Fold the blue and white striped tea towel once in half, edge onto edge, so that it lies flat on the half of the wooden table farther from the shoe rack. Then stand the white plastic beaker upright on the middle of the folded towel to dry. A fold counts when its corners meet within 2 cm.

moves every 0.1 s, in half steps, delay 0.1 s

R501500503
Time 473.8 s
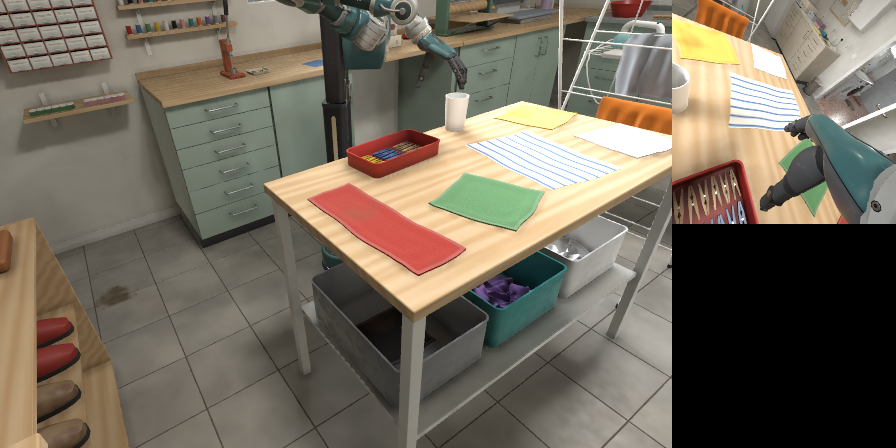C532 R571572548500600501598501480096t515488623i521606624m504606625r487607622l472604602e470503572

R514506493500502500500t500506501i500494501m500494500r500494500l500496502
R536516477500506500500t500511501i500489501m500488500r500488500l500491504
R556528461500510500500t500512501i500488501m500488500r500488500
R570534450498512499500t500513500i500488500m500488500r500488500
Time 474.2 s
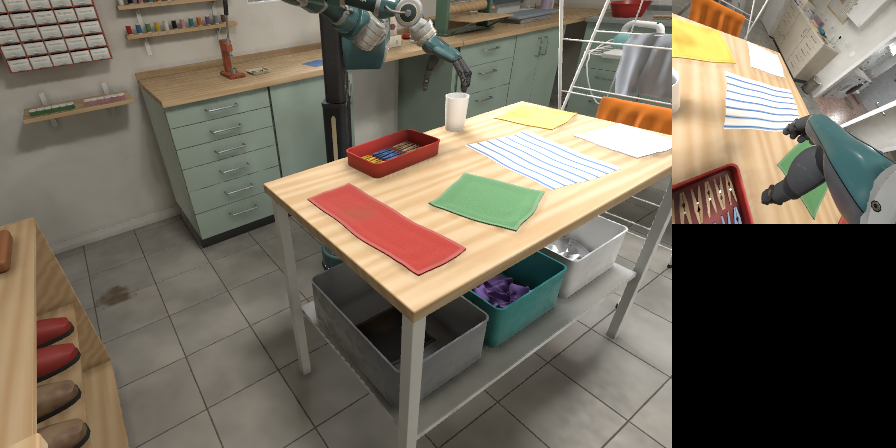C532 R577575544499600501597501476082t515498624i521595626m504596625r488596622l472596606e477502566

R578536447498514499500t500512500i500489500m500488500r500488500l501495503
R578538447499514497500t500512500i500489500m500488500r500488500l501490503
R576538446499514497500t500506500i500498500m500498500r500494500l501490502
R576536446499516497500t501517498i500493499m500496499r500497500l500492501
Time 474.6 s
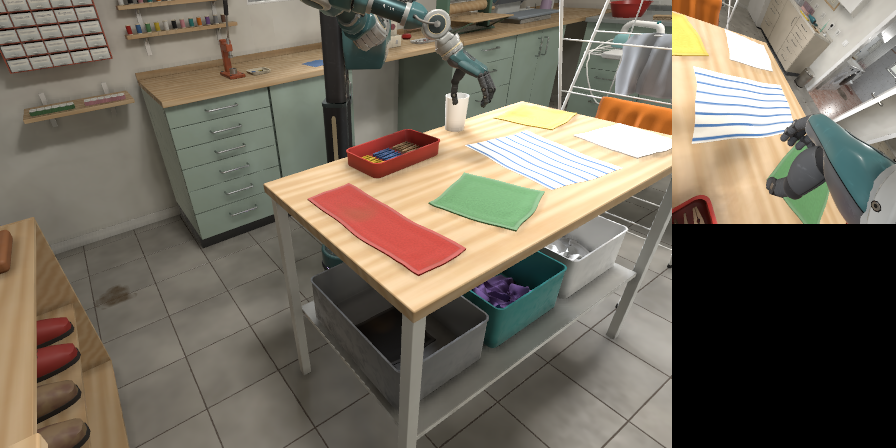C532 R593583532500600501594500467056t515512624i521582626m504583625r488582622l473586609e494507553

R576536446498516499500t500499500i500500499m500499500r500499500
R576536446498514499500t500509499i500493499m500494499
R573536447497514497500t499494501i500501501m500498501
R568534449497514497500
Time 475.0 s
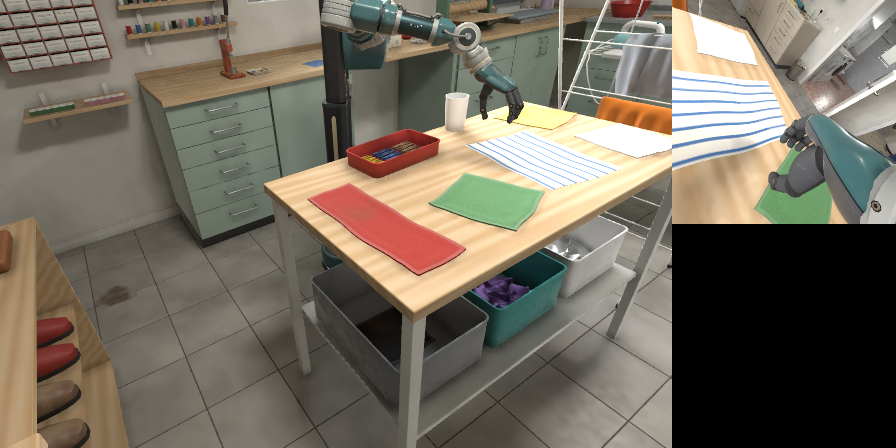C532 R610591520501600500590500457045t515519624i521578625m504579625r488581622l472583609e507525542

R562534448498514499500
R562542448498516499500e571686492
R563552451498514499500
R563558460498508499500
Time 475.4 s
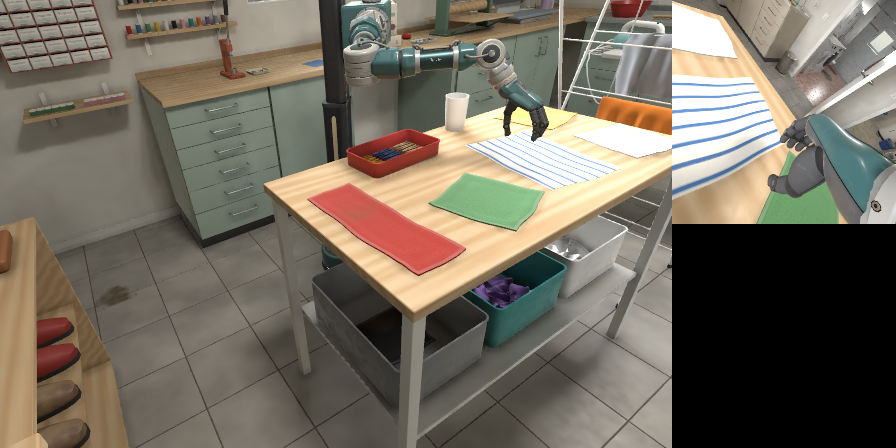C532 R623600509502600500586499448052t514514625i521581626m504580626r488581622l472583609e521559540

R554562467
R541562472498502499500
R528556480
R520546485
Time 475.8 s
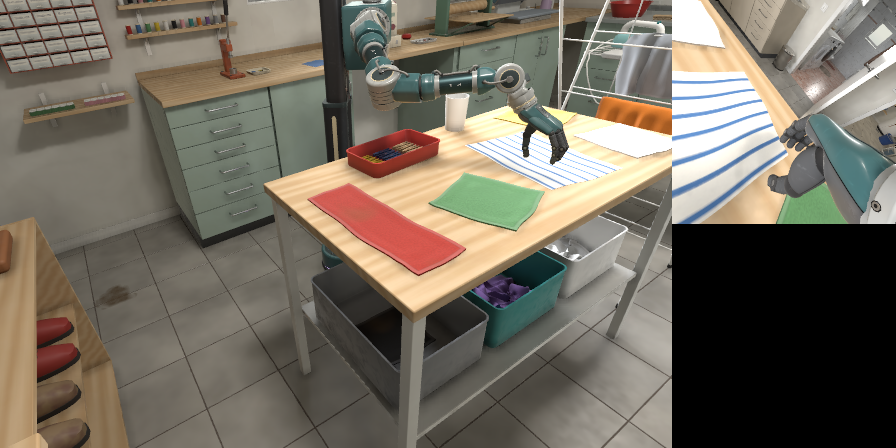C532 R633613502501600500584499446052t514513625i521581626m504580626r488581622l472583609e534571544

R515532491
R508516497
hold
hold
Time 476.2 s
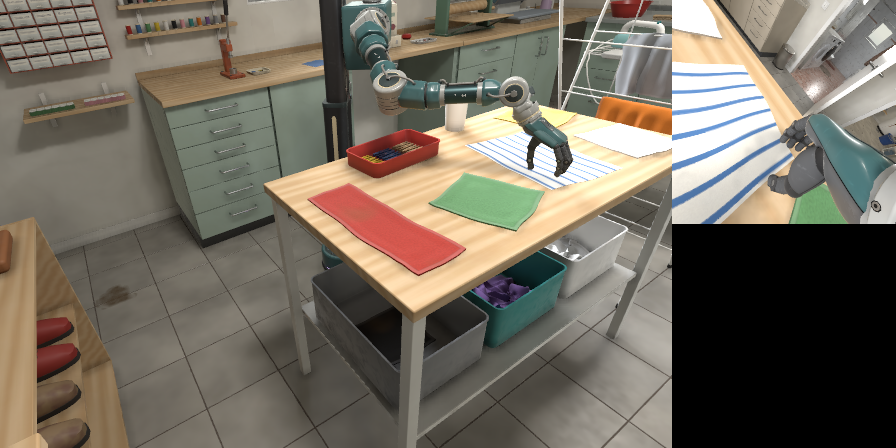C532 R636617501502600500584498446052t514513625i521581626m504580626r488581622l472583609e537573545

hold
hold
R497496503
R496494505
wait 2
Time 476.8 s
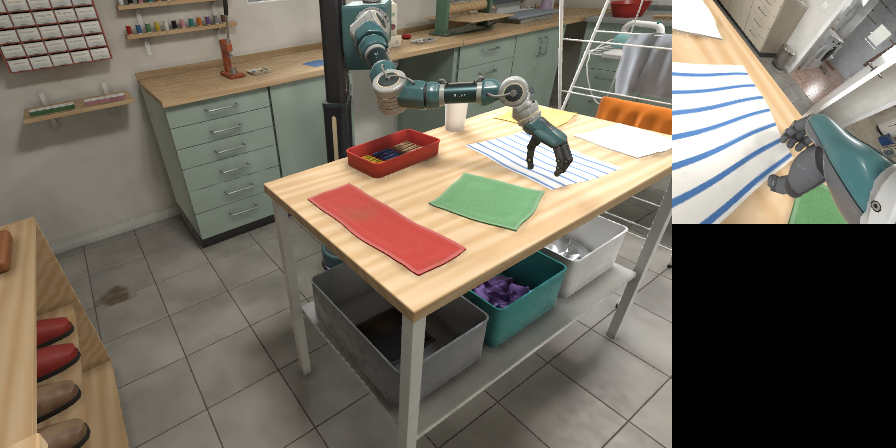C532 R635617501502600499584498447052t514513625i521581626m504580626r488581622l472583609e536573545

hold
R507514499
R513528495
R512532497
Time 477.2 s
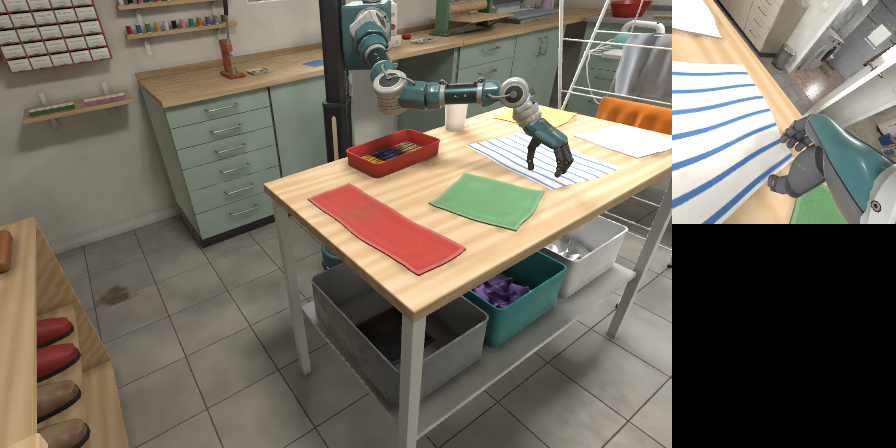C532 R637620500502600500584498447052t514513625i521581626m504580626r488581622l472583609e539575546

R504526500
R497514501
hold
hold
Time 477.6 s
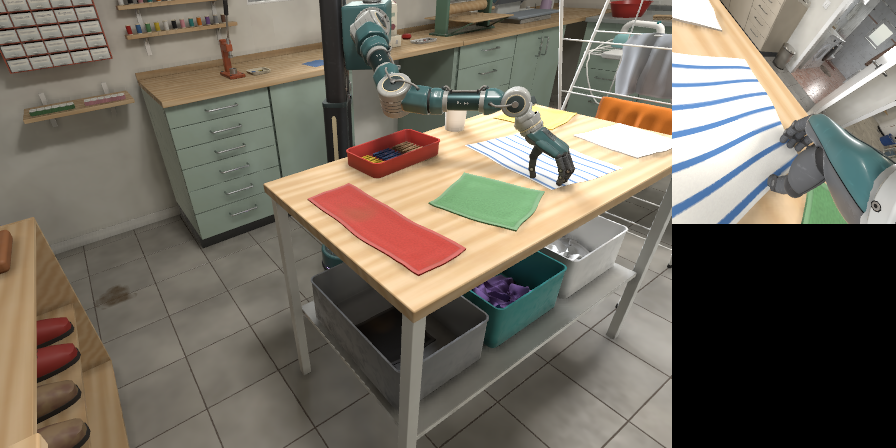C532 R637624500502600499585498447052t515513625i521581626m504580626r488581622l472583609e540576547

R498500504
hold
Rt501500499
R498502504
R498506504
R498508504m500500499
hold
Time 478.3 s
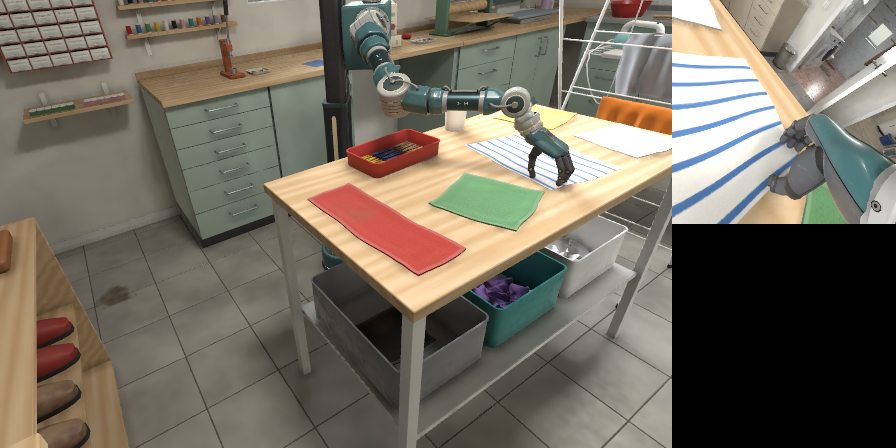C532 R637624500502600499584498447052t515513624i521581626m504580626r488581622l472583609e540576547

Rm500501500
Rt501499501
Ri500499499
Rt501500501
Rt500503501i500497500m500497500r500497500l500497500
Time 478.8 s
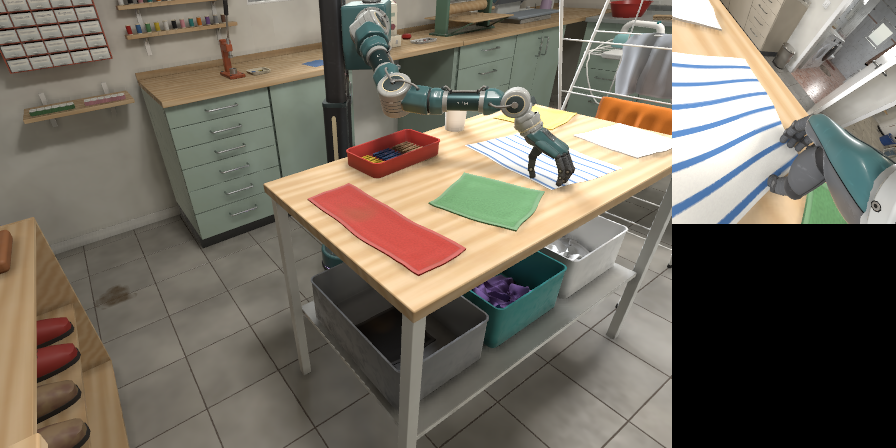C532 R637624500502600499584498446052t515513624i521580625m504581625r488581622l472583609e540576547

Rt500505500i500495500m500495500r500495500l500495500
R497508507m500495500r500495500l500495500
R497508507t500505500i500495500m500495500r500495500l500495500
R497508507i500496500m500495500r500495500l500495500
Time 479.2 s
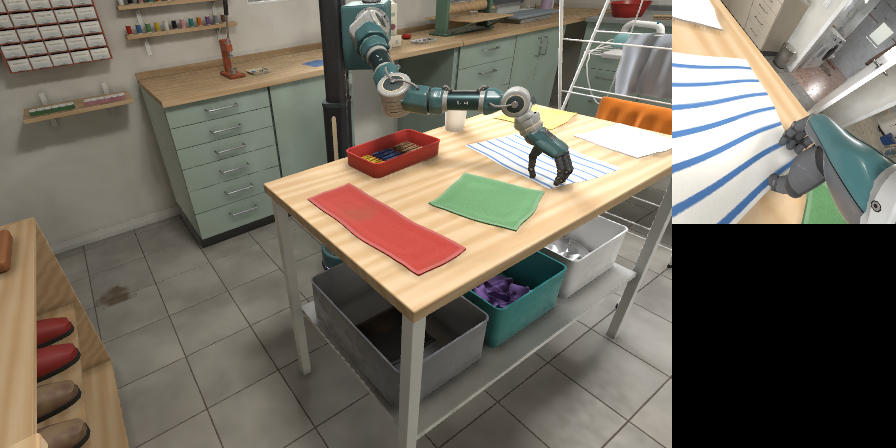C532 R637624500502600500584498447045t514515624i521575625m504576625r488576622l472578609e540576547

R497508507t501505500i500496500m500495500r500495500l500495500
R496508509i500495500m500495500r500495500l500495500
Rt502505500m500495500r500495500l500495500
R499506508t502505500i500496500m500495500r500495500l500495500
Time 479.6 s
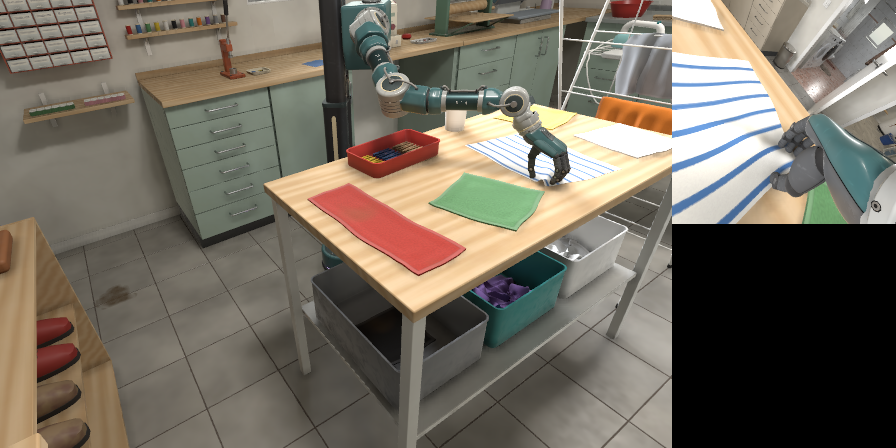C532 R637624501502600499584498446036t513518624i521569625m504570625r488570622l472572609e539576547

R498506510t502505500i500495500m500495500r500495500l500495500
Rt502505500m500495500r500495500l500495500
R496506509t502505500i500495500m500495500r500495500l500495500
R496506509t502505500i500495500m500495500r500495500l500495500
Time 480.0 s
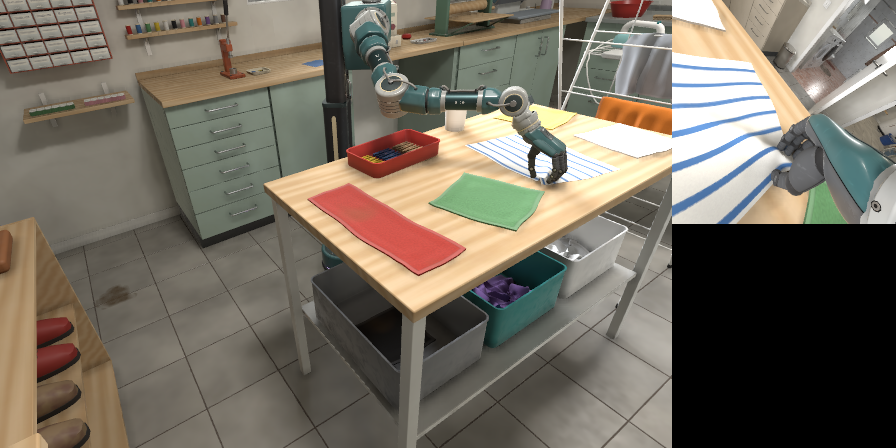C532 R637624502502600499585498447027t513522624i521564625m504564625r488564622l472565609e539576546

R496506509t502505500i500495500m500495500r500494500l500495500
Rt502505500i500495500m500495500r500494500l500495500
R497506507t502505500i500495500m500495500r500494500l500495500
R496506509t502505500i500495500m500495500r500494500l501495500
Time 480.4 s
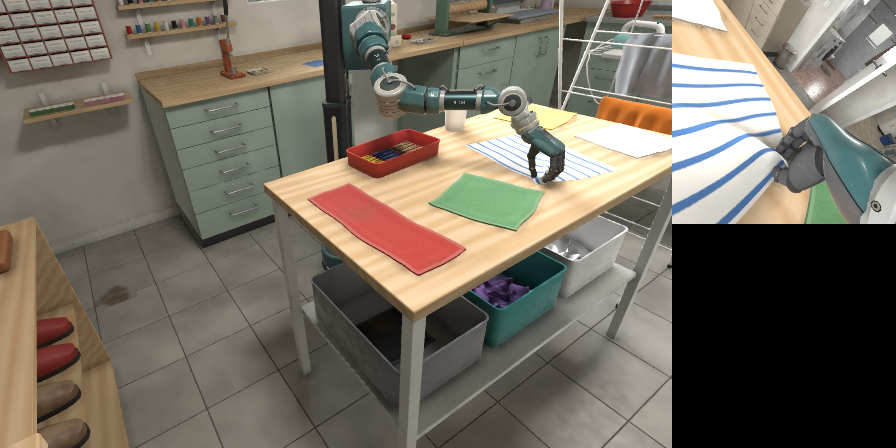C532 R636624503502600499584498447014t513528624i521558626m504557625r488555622l472558609e537576546

R496506509t502505500i500494500m500495500r500494500l501494500
R496506509t501505501i500494500m500495500r500494500l500495500
R496506509499500502500t501505500i500494499m500494499r500495499l500495500
R496508509t501506500i500493498m500494499l500496500
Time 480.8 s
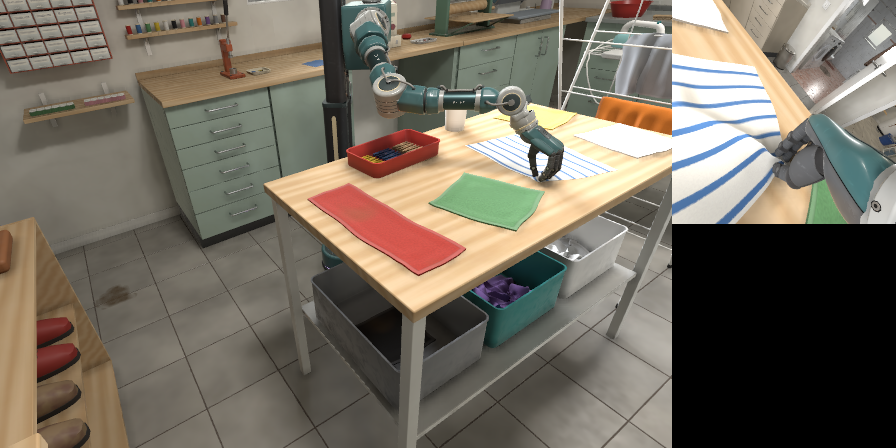C532 R636624504502600499584498446006t514532625i521553626m504552626r487549622l472552609e537576546

Rt501507499
Rt501506499i500496499m500498499
Rt501513496i499493497m501496498
R498506506t502519494i498489496m501494497
R497498507t502521493i498488496m501493497
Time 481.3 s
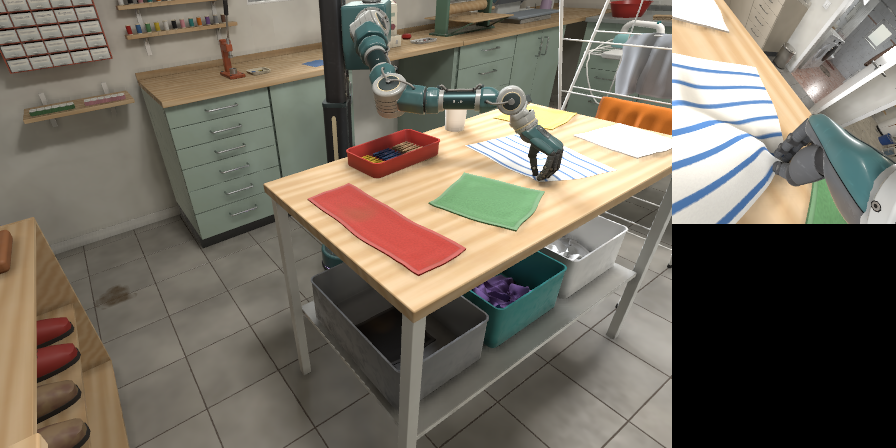C532 R636624504502600499584498446001t515534625i521551626m504551626r487547621l472549609e536576546

R498488510
R497478516
R499472523
R497472531
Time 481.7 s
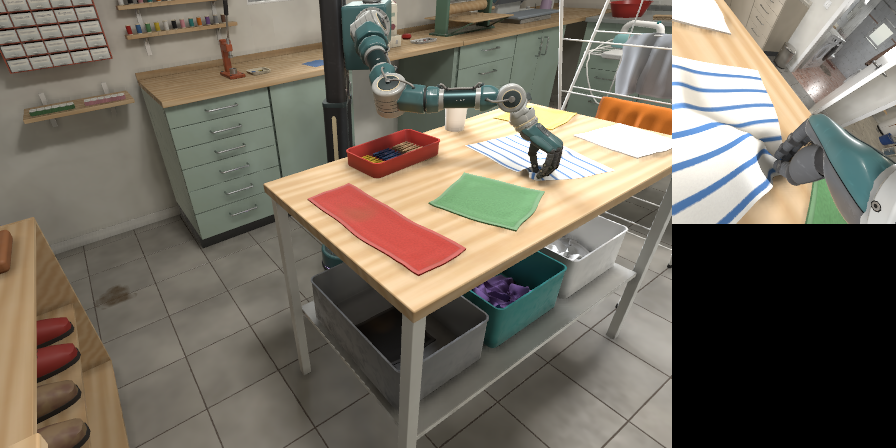C532 R636622506501600499584499446000t515536625i520550625m504550626r487547621l472549609e535575546

R500476535
R500486526
hold
hold
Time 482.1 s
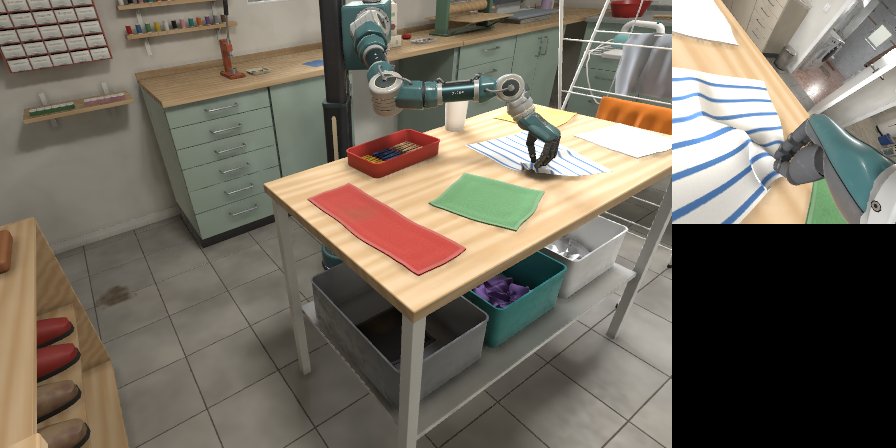C532 R636618512501600499584498446000t515536624i520551626m504550626r487547621l472549609e534574545

hold
hold
R496480518500514500500
R491462535500530500500
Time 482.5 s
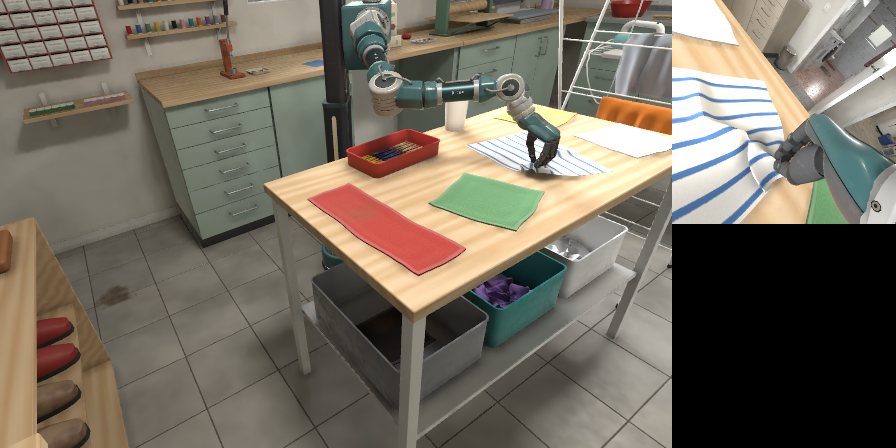C532 R636618512501600499584499446000t515536624i520551626m504550626r487547621l472549609e533574545

R486456548500536500500
R483464554500538500500
R481472555500538500500
R477478558502538501500
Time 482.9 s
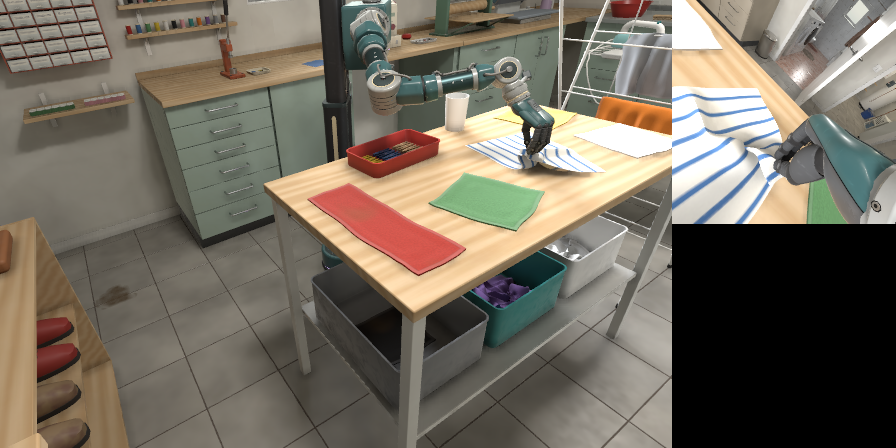C532 R633610521502600499567498426000t515536624i520551626m504550626r487547621l472549609e532574545

R473484558502540501500
R470488559501540503500
R468496558501538503500
R468502558501538503500
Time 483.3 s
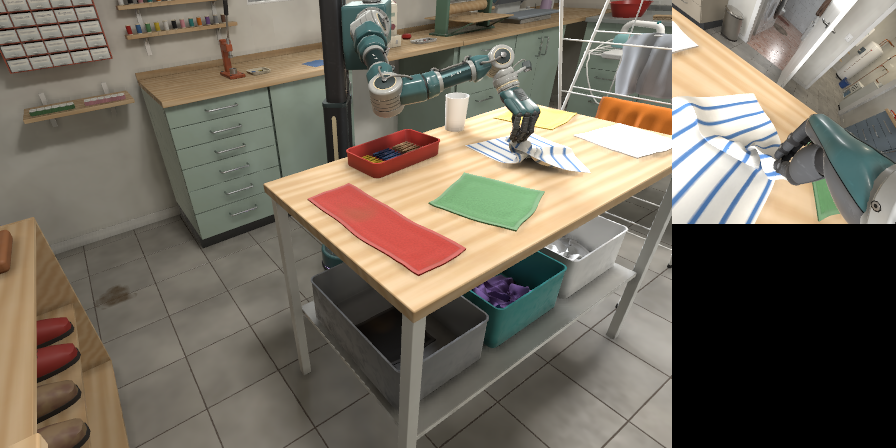C532 R628607531501600499546499411000t515536624i520551626m504550626r487547621l472549609e534575545

R466510557501538503500
R464514557502538501500
R464522552502538501500e511524514
R463526549501538503500e511514509
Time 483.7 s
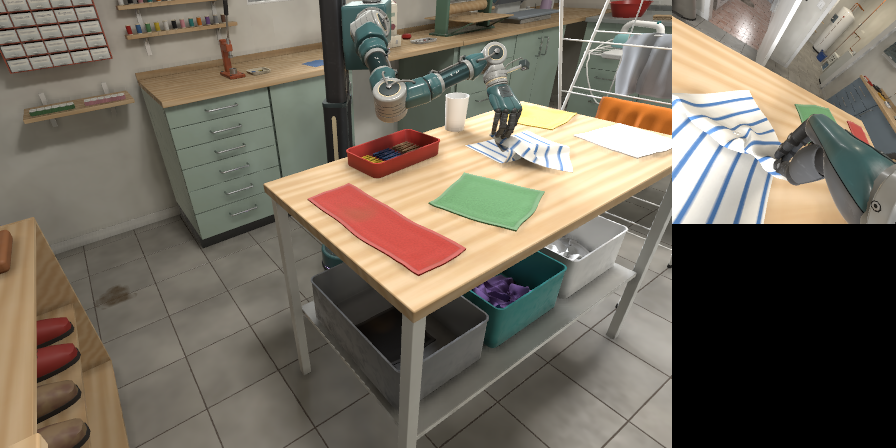C532 R620609544502600499517499401000t515536624i520551626m504550626r487547621l472549609e537582549

R467530547501538503500e512470488
R468534543501538503500e512436472
R469534532501534503500e511436474
R473532523502528501500e509458484
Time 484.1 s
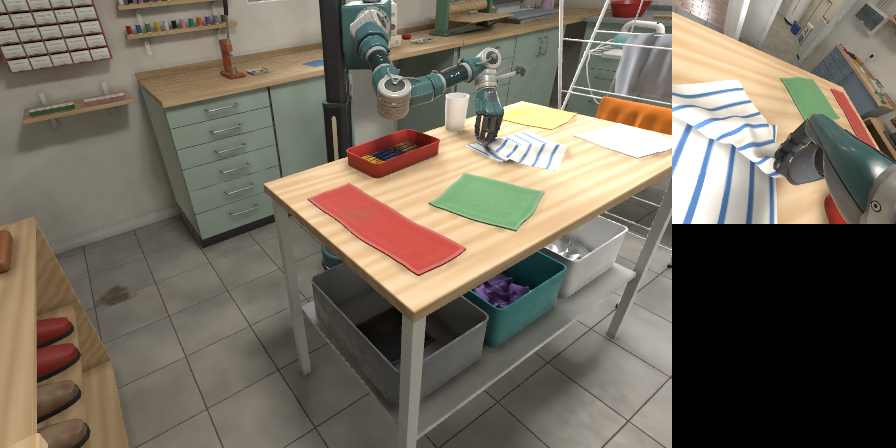C532 R613616552500600499489499401000t515536624i520551626m504550626r487547621l472549609e540573545

R483518514502518501500e506478492
hold
hold
hold
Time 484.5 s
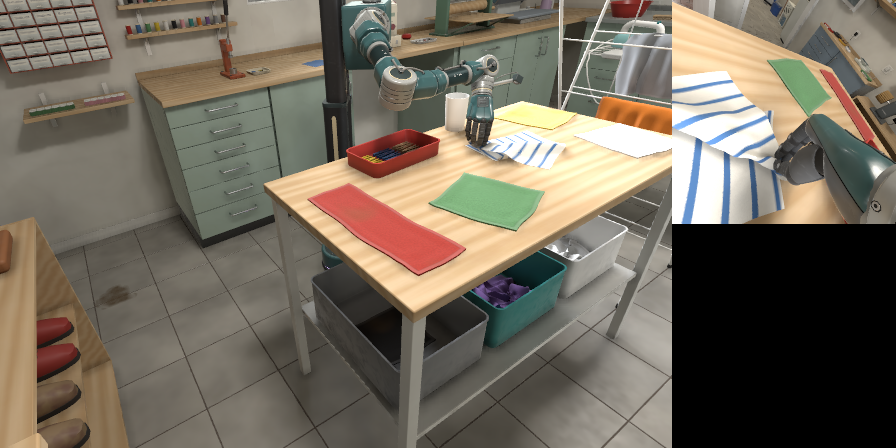C532 R610619555500600500479500402000t515536624i520551626m504550626r487547621l472549609e541570545

R499500502
Rt501511496i501495498m500500498r499506502l498506501
Rt500494499i502515502m499511500r499520502l497515502
Rt500480500i501525500m499530501r498532502l499529501
Rt500476501i500524500m500525501r501522499l502527499
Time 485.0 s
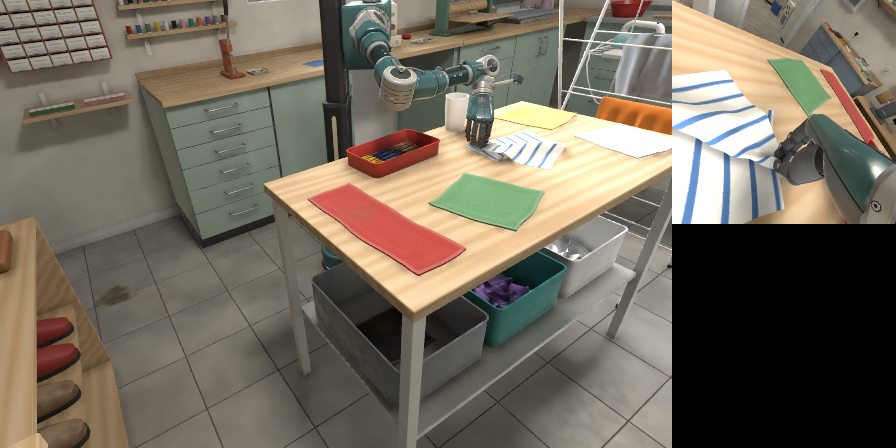C532 R610619554500600500479500402007t515535623i521557627m504557626r486560623l470559611e541571545

Ri499516499m500514499r502510498
Ri500508499m500506498r501506498l502507498
Rm500503499
Rr500504500
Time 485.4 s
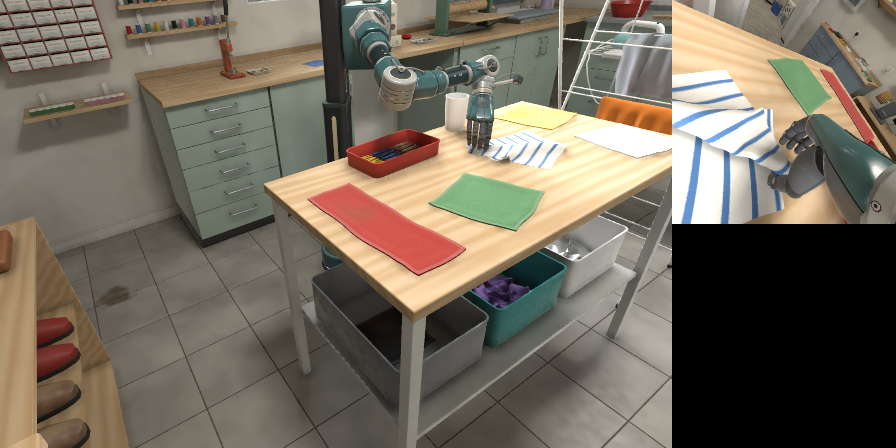C532 R610619554500600500479500402049t515514625i521578626m504578626r488577622l472582610e541571545

hold
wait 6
R499496502
R499476502e501474492
R502450501e506448485
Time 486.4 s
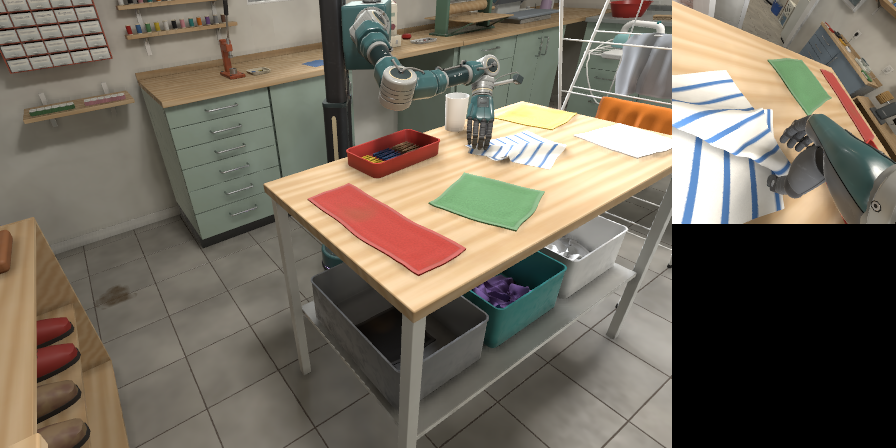C532 R610618554500600500479500402052t515513625i521580625m504580625r488581622l472583609e541569544

R518434488498494499500e512448488
R538436473500488500500e516464494
R558458458500484500500
R571482448500480500500
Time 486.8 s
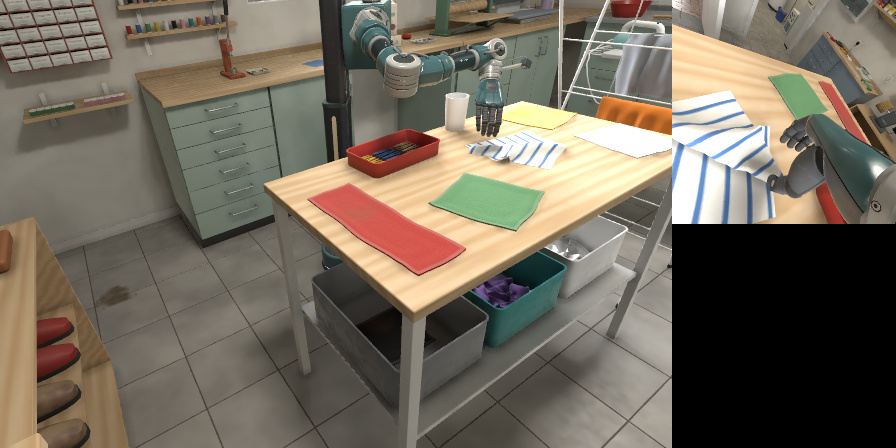C532 R617606549500600500486500401052t515513625i521580625m504580625r488581622l472583609e545561543

R577498444498478499500
R577500444498478499500
R576500446496478498500
R573502447496480498500
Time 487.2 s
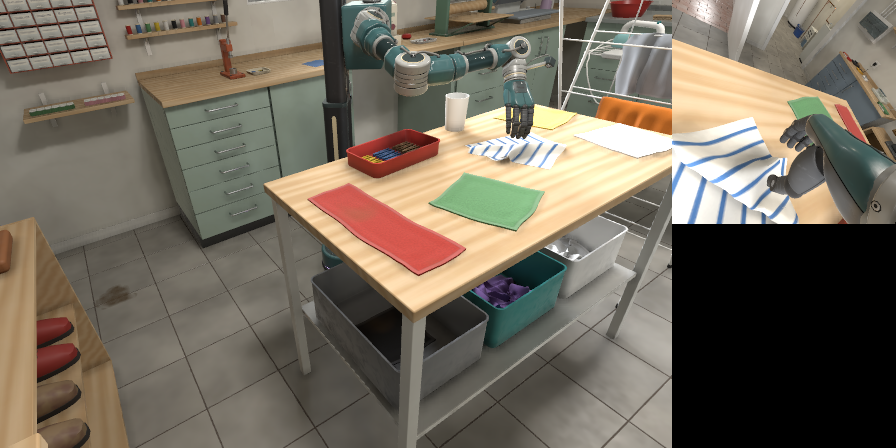C532 R634606537499600500502500400052t515513625i521580625m504580625r488581622l472583609e552561545

R564508454496482498500
R554514462499484497500e532500512
R534524478499490497500
R513534490
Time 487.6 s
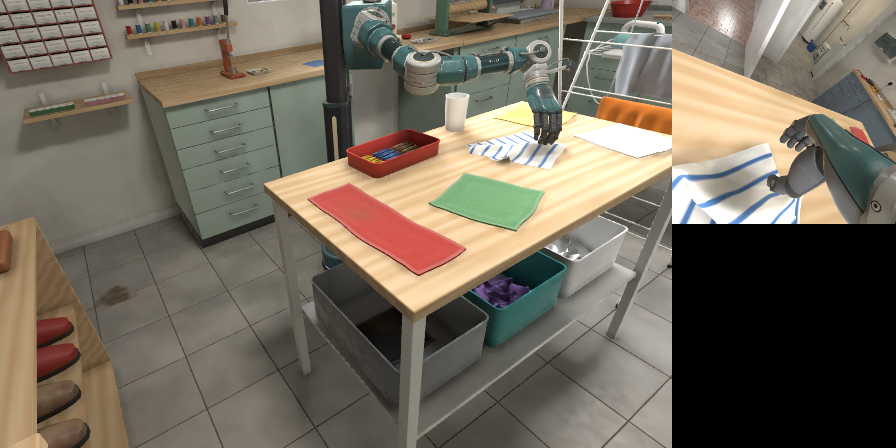C532 R646609528500600499512499401052t515513625i521580625m504580625r488581622l472583609e559562547

R502528501
hold
hold
hold
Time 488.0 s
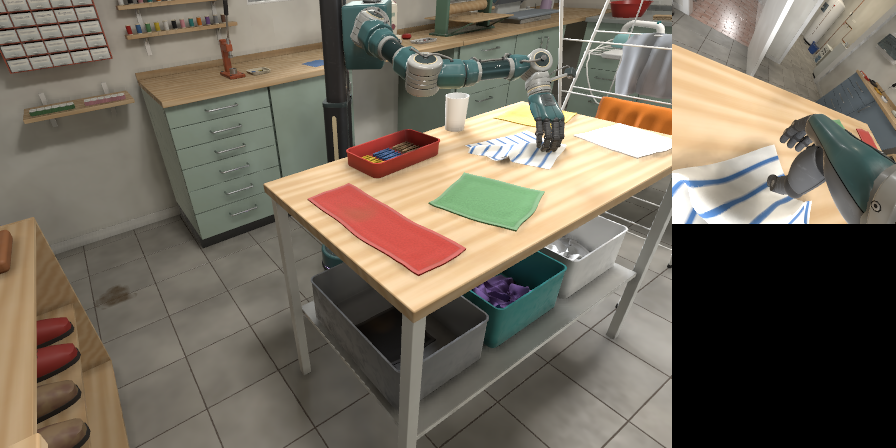C532 R646612528500600499513499401052t515513625i521580625m504580625r488581622l472583609e559563548

R498518506
R499534508
R500544509500498500500
R500544509
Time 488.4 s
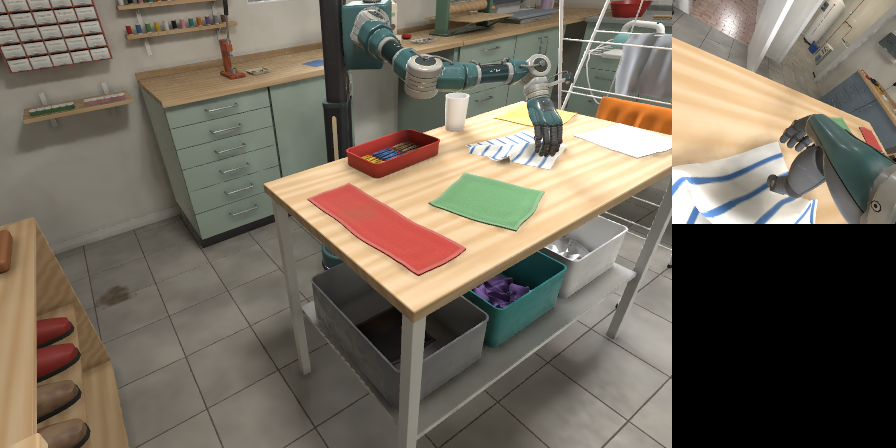C532 R646618529500600499513499401052t515513625i521580625m504580625r488581622l472583609e559565549

R499538508
R498530506
R499516502
hold
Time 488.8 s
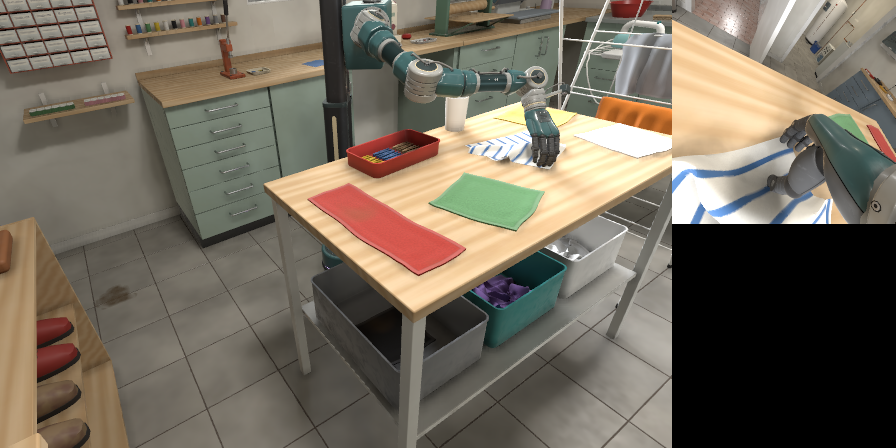C532 R646624530501600499513499401052t515513625i521580625m504580625r488581622l472583609e559568550

hold
R498506504t500504500i500497500m500497500r500497500l500497500
R498506506t500506500i500495500m500495500r500495500l500495500
Ri500495500r500495500l500495500
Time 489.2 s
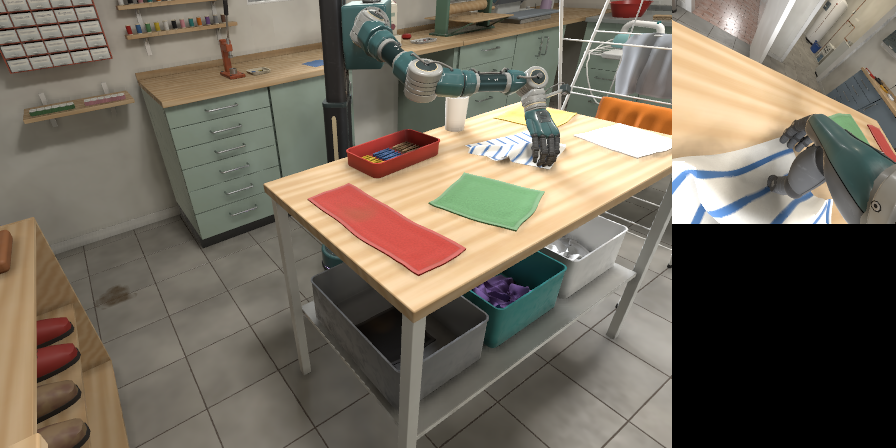C532 R647624530501600499513499401049t514514625i521578625m504578625r488578622l472580609e559568550

R498506506497500501500i500495500m500495500r500495500l500495500
R498508506t501505500i500495500m500495500r500495500l500495500
R496508505i500495500m500495500r500495500l500495500
R496508505t501505500i500495500m500495500r500495500l500495500
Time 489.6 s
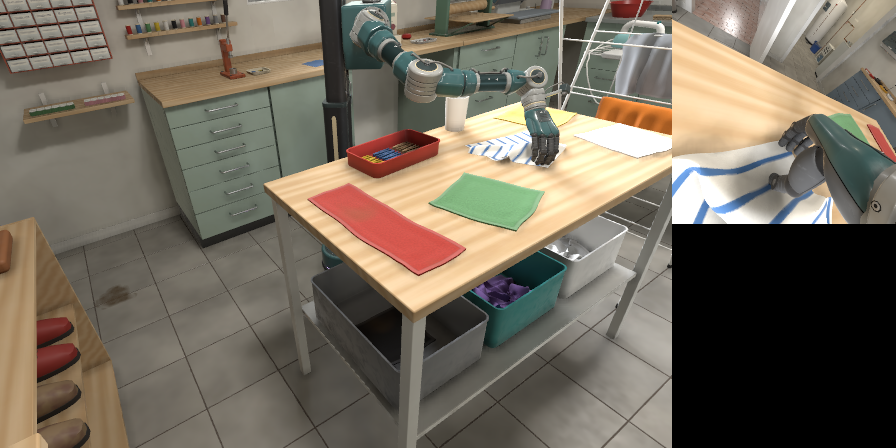C532 R647624531501600499513499401040t514516624i521571625m504571625r488572622l472573609e560568550

R496508505t501505500i500495500m500495500r500495500l500495500
R496508505t501506500i500495500m500495500r500495500l500495500
R496508505t501506500i500495500m500495500r500495500l500495500
R496508505t501506500i500495500m500495500r500495500l500495500
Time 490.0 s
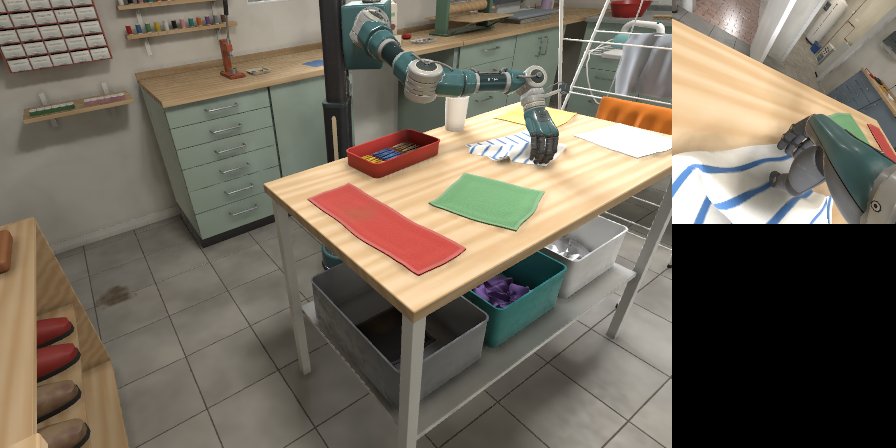C532 R647624531501600499513499401031t514519625i521565625m504565625r488566622l472567609e560568550

R496508505t501507500i500495500m500495500r500495500l500495500
R496508505t501507500i500495500m500495500r500495500l500495500
R496508505t501508500i500495500m500495500r500495500l500495500
Rt501508500i500494500m500495500r500495500l500495500
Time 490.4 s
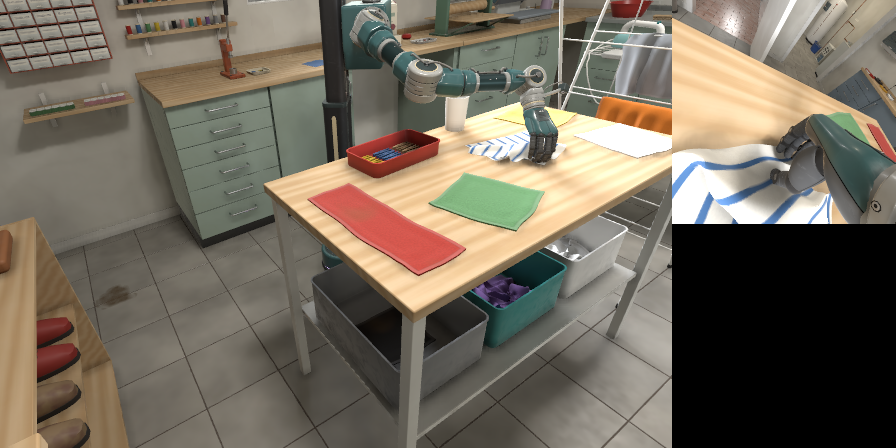C532 R647624532501600499513499401021t514523625i521559626m504559625r488559622l472561609e560568550

R496508505t501508500i500494500m500495500r500495500l500495500
Rt501503499i500494500m500495500r500495500l501495500
R496508505t501502499i500494499m500495500r500494500l501495500
R496508505i500494499m500495500r500494500l500495500
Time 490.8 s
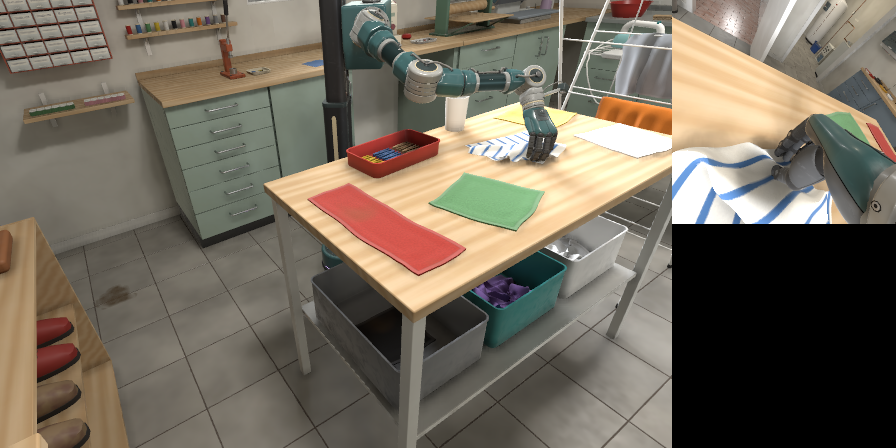C532 R646624533501600499513499401011t514527624i521552626m504553625r488553622l473554609e560568550

Ri500495499m500495500r500494500l500495500
Rm500495500
Rt501509499m500499499
Rt501516497i499495498m500498499
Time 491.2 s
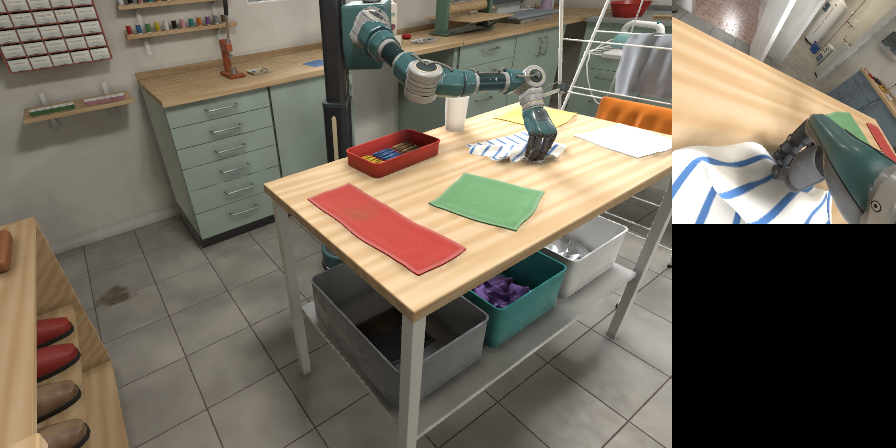C532 R646624533500600498513498401004t515529624i521547625m504547625r488547622l472549609e559568550

R497506503t502521494i499492496m500497498
R497496503i499491496
R498486506m501496498
R501478513e505488498
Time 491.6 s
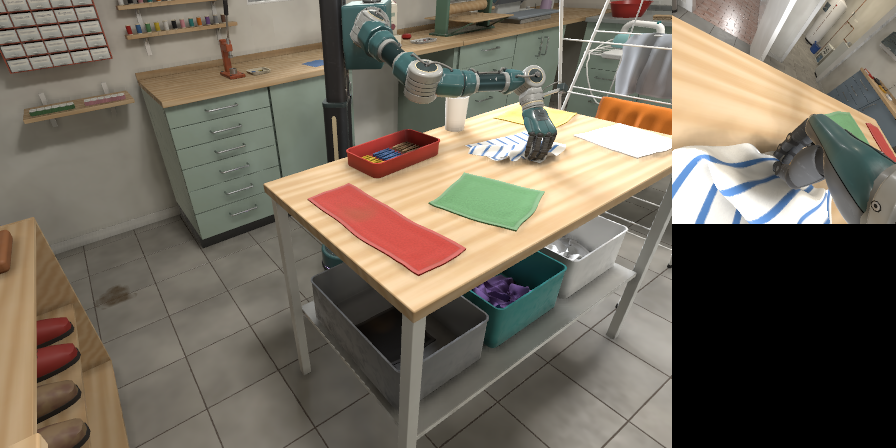C532 R646624533500600498513498401000t515533624i522548625m504548625r488547622l472549609e559568550

R503472523
R505472533
R506478535
R507486525
